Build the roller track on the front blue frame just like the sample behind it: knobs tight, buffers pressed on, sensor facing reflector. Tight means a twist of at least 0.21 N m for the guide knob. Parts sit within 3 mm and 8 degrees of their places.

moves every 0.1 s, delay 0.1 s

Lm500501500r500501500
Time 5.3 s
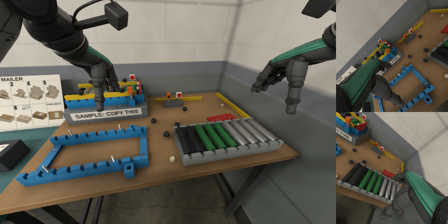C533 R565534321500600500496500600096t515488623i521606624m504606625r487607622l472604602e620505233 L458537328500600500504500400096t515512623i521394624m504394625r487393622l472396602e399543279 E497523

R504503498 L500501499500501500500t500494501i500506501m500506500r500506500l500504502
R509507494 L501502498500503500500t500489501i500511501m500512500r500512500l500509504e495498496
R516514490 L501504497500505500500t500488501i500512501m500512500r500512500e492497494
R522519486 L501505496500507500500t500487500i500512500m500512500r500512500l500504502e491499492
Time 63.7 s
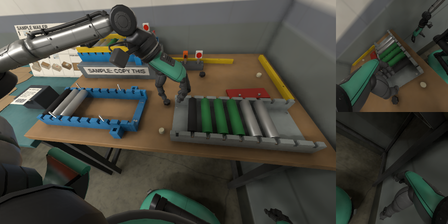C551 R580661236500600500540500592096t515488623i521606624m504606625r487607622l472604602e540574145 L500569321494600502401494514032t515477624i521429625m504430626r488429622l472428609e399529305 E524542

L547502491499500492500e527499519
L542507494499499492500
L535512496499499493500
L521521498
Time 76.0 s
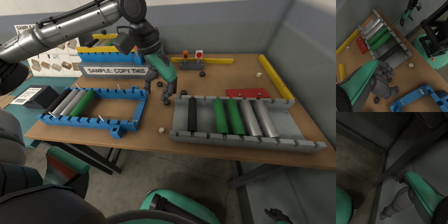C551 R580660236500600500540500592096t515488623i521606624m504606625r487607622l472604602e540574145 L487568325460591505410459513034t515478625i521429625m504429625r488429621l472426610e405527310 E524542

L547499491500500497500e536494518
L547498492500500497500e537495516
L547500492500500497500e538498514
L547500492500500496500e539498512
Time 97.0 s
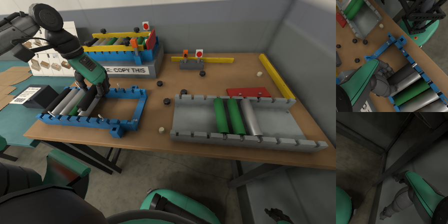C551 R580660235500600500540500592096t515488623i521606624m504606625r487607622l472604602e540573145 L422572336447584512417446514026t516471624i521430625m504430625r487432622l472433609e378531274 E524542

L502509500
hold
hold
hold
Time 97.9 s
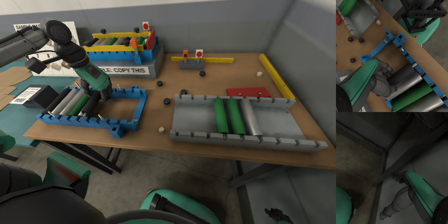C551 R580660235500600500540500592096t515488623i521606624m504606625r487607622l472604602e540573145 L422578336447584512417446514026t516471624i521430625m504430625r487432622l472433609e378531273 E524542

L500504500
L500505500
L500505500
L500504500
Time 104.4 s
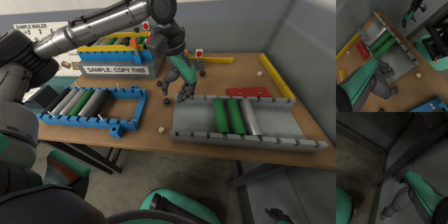C551 R580660235500600500540500592096t515488623i521606624m504606625r487607622l472604602e540573145 L501568323459591508410458513034t514478624i521429626m504429625r488428621l472427609e418529317 E524542

L547499491499499496500e538497511
L547500492499500496500
L546498492500500496500
L545498491500499496500
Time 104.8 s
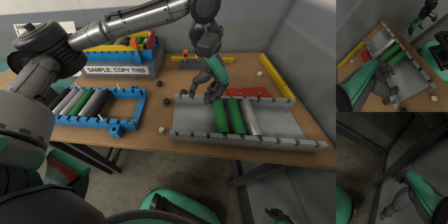C551 R580660235500600500540500592096t515488623i521606624m504606625r487607622l472604602e540573145 L521568319463593506408463513034t514478624i521429626m504429625r488428621l472427609e435528322 E524542

L545498491500500496500
L546499492499500496500e539497499
L548500492499500496500
L547501492500499496500
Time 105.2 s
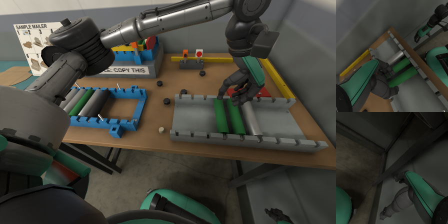C551 R580660235500600500540500592096t515488623i521606624m504606625r487607622l472604602e540573145 L542567315468594505406467513034t514478624i521429626m504429625r488428621l472427609e453527323 E524542

L542507493500499497500
L534514495500500497500
L521522497
L509527499
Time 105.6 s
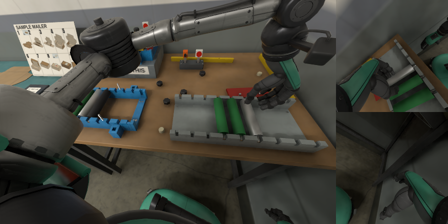C551 R580660235500600500540500592096t515488623i521606624m504606625r487607622l472604602e539573145 L560571311471596504405471513034t514478624i521429626m504429625r488428621l472427609e468529320 E524542

L503525501e500509500
L501518501
L500509500
hold
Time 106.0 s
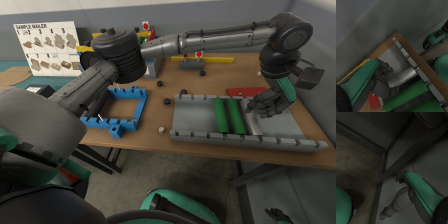C551 R580660235500600500540500592096t515488623i521606624m504606625r487607622l472604602e540573145 L563581311472596504405472513034t514478624i521429626m504429625r488428621l472427609e470533319 E524542

L500500500
hold
L500500500
L499502501
L498504501
L498505501
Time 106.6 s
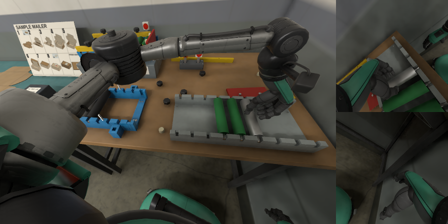C551 R580660235500600500540500592096t515488623i521606624m504606625r487607622l472604602e540573145 L563582311472596504405472513034t514478624i521429626m504429625r488428621l472427609e470533319 E524542

L499505501
L499505500
L498505500
L498505501
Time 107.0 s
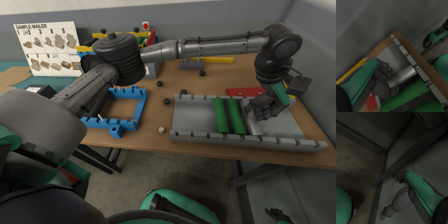C551 R580660235500600500540500592096t515488623i521606624m504606625r487607622l472604602e540573145 L563584311472596504405472513034t514478624i521429626m504429625r488428621l472427609e469535319 E524542

L499505501
hold
L500501500
hold
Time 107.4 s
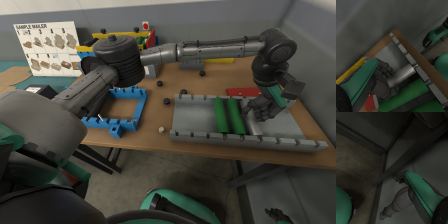C551 R580660235500600500540500592096t515488623i521606624m504606625r487607622l472604602e540573145 L562586312472596504405472513034t514478624i521429626m504429625r488428621l472427609e469536319 E524542

L499500500
Lt501498500i500504500m500502500r500501500l500503500
Lt501495500i500507500m500505500r500504500l500505500
Li500504500m500505500l500505500
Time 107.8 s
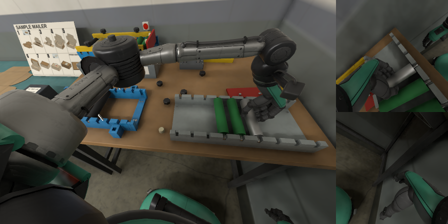C551 R580660235500600500540500592096t515488623i521606624m504606625r487607622l472604602e540573145 L562586312472596504405472513033t515477624i521429626m504429625r488428621l472427609e469536319 E524542

Lt500495500i500501499m500500499r500504500l500505500
Lt500495499i499506498m500502499r500500501l500506500
Lt501483495i499513497m500506498r500501500
Lt503472490i499519495m500510497r500504499
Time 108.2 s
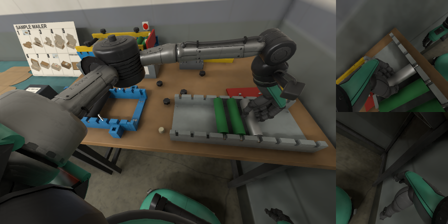C551 R580660235500600500540500592096t515488623i521606624m504606625r487607622l472604602e540573145 L562586312472596504405472513029t515474625i521431626m504430625r487431622l472434609e469536319 E524542

Lt503469488i499521494m501510497r500506498
Li499521493m501511497
hold
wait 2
L500491500e500492498
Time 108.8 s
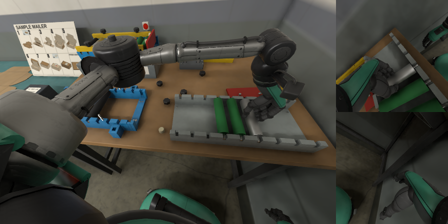C551 R580660235500600500540500592096t515488623i521606624m504606625r487607622l472604602e540573145 L562586312472596504405472513026t515472624i521432626m504431626r487431621l472437609e469536319 E524542

L500481500e500487498
L500470499
L498467498
L495465500
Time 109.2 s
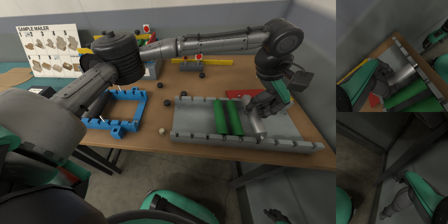C551 R580662236500600500540500592096t515488623i521606624m504606625r487607622l472604602e540574146 L562579312472596504405472513025t516472624i521432626m504432626r487432621l472437609e470533320 E524542

L487471502500500501500
L473480504500500502500
L461487506500500503500e468493507
L456493508501500503500e463495506
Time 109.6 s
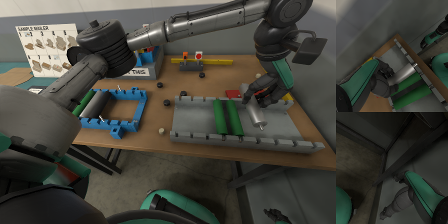C551 R580661236500600500540500592096t515488623i521606624m504606625r487607622l472604602e540574146 L554569313471596504405471513025t516472624i521432626m504432626r487432621l472437609e464529321 E524542

L456497509501500503500e462499504
L456500508500501503500e462501502
L455501507500501504500e462501500
L455499508500500504500t501469487r501503499e463501498
